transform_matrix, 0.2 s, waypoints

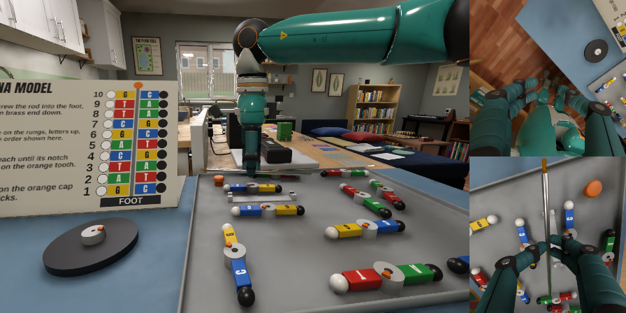R 549 -233 83, 0 -1 -100, 88 -48 1, 2, tips 0 -9 144, 12 10 146, -12 10 146. L 364 248 346, -1 0 -100, 45 -89 0, 30, tips 0 24 146, 12 -23 147, -12 -23 147. Base. Head -24 15. Camera 191 -38 217, 88 -39 -26, -40 -91 0
right matrix: 0.477 0.879 0.004 0.549 0.879 -0.477 -0.011 -0.233 -0.008 0.009 -1.000 0.083; gripper: 0.002; thumb: 0.000 -0.009 0.144; index: 0.012 0.010 0.146; middle: -0.012 0.010 0.146
left matrix: 0.893 0.450 -0.006 0.364 0.450 -0.893 0.001 0.248 -0.005 -0.004 -1.000 0.346; gripper: 0.030; thumb: 0.000 0.024 0.146; index: 0.012 -0.023 0.147; middle: -0.012 -0.023 0.147
base: 0.000 0.000 0.000
head: -0.416 0.262

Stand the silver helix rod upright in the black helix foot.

right matrix: 0.592 0.806 0.003 0.542 0.806 -0.592 -0.012 -0.223 -0.008 0.009 -1.000 0.088; gripper: 0.000; thumb: 0.000 0.013 0.132; index: 0.012 -0.008 0.137; middle: -0.012 -0.009 0.137
left matrix: 0.830 0.558 -0.006 0.376 0.558 -0.830 0.000 0.235 -0.005 -0.004 -1.000 0.345; index: 0.012 -0.023 0.146; middle: -0.012 -0.023 0.146
